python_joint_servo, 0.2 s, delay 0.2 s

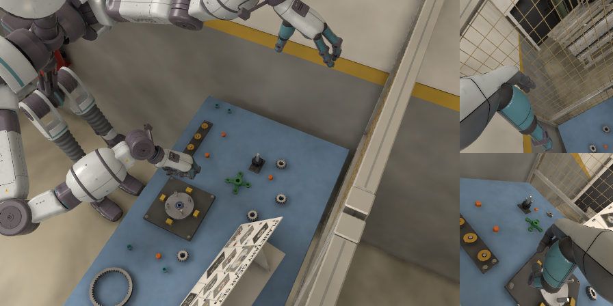R joints 78 43 -65 119 44 -73 42, 655 -43 82, 0 1 -100, 88 47 1, 14, tips 24 34 134, 26 82 135, 9 54 93. L joints 127 8 -35 42 22 -100 15, 952 189 669, 7 17 -98, -98 -15 -10, 119, tips 21 14 152, 30 -130 154, 6 -130 154. Torso joints 483. Camera 1253 -597 1458, -31 45 -84, 83 56 -1
right.servo_j([1.355, 0.743, -1.133, 2.084, 0.760, -1.277, 0.732])
right.gripper.move(0.014)
right.move_thumb(0.024, 0.034, 0.134)
right.move_index(0.026, 0.082, 0.135)
right.move_middle(0.009, 0.054, 0.093)
left.servo_j([2.213, 0.139, -0.610, 0.731, 0.378, -1.750, 0.263])
left.gripper.move(0.119)
left.move_thumb(0.021, 0.014, 0.152)
left.move_index(0.030, -0.130, 0.154)
left.move_middle(0.006, -0.130, 0.154)
torso.move(0.483)

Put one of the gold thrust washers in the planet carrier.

right.servo_j([1.350, 0.616, -1.194, 2.109, 0.723, -1.303, 0.715])
right.gripper.move(0.024)
right.move_thumb(0.024, 0.028, 0.134)
right.move_index(0.025, 0.089, 0.135)
right.move_middle(0.009, 0.055, 0.093)
left.servo_j([2.214, 0.140, -0.609, 0.730, 0.378, -1.749, 0.263])
